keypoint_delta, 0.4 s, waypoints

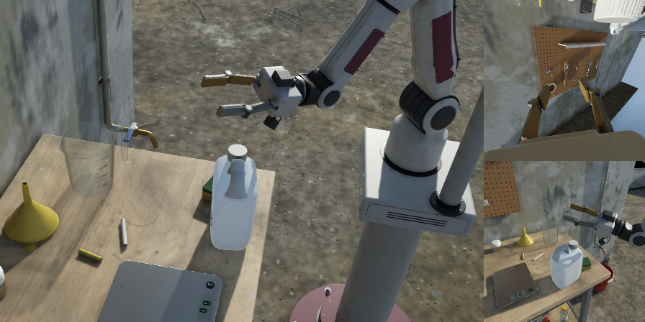R 17 704 1049, -85 -18 -49, 44 25 -86, 70. Camera 1033, 6 64 77, 100 -9 0

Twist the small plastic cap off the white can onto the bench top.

R505477521542483408529586488
